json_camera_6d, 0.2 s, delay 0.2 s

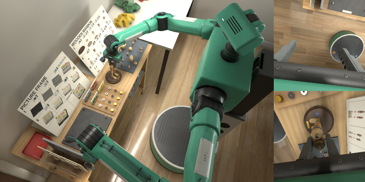R -155 -173 1388, -5 51 86, -91 -38 17, 31. L -159 259 868, -4 50 87, 36 -80 48, 110. Base. Camera 1252, 4 -50 -86
{"right": {"position": [-0.155, -0.173, 1.388], "rotation": [-0.417, 0.774, -0.477, -0.908, -0.382, 0.175], "gripper": 0.031}, "left": {"position": [-0.159, 0.259, 0.868], "rotation": [-0.932, -0.330, 0.151, 0.361, -0.801, 0.478], "gripper": 0.110}, "base": [0.000, 0.000, 0.000]}

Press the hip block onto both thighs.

{"right": {"position": [-0.153, -0.197, 1.349], "rotation": [-0.413, 0.774, -0.480, -0.910, -0.377, 0.174], "gripper": 0.031}, "left": {"position": [-0.158, 0.258, 0.868], "rotation": [-0.932, -0.330, 0.149, 0.360, -0.800, 0.479], "gripper": 0.110}, "base": [0.000, 0.000, 0.000]}
